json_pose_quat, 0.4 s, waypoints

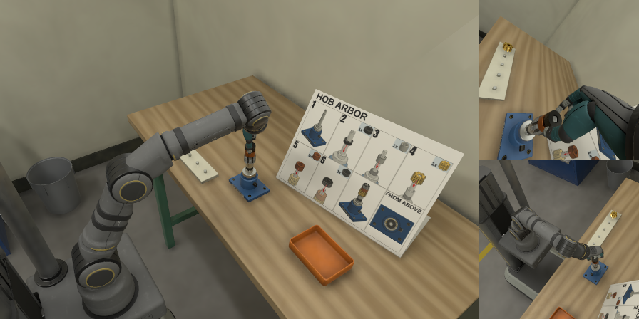R 535 18 167, 1 0 -100, 65 76 1, 20, tips 13 17 105, 12 62 106, 6 37 62. Base. Camera 60 -607 781, 44 62 -65, 82 -57 1
{"arm": {"position": [0.535, 0.018, 0.167], "rotation": [0.006, 0.348, 0.938, 0.002], "gripper": 0.020, "thumb": [0.013, 0.017, 0.105], "index": [0.012, 0.062, 0.106], "middle": [0.006, 0.037, 0.062]}, "base": [0.000, 0.000, 0.000]}

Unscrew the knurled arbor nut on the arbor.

{"arm": {"position": [0.535, 0.018, 0.166], "rotation": [0.005, 0.536, 0.844, 0.003], "thumb": [0.013, 0.016, 0.105]}, "base": [0.001, 0.000, -0.001]}
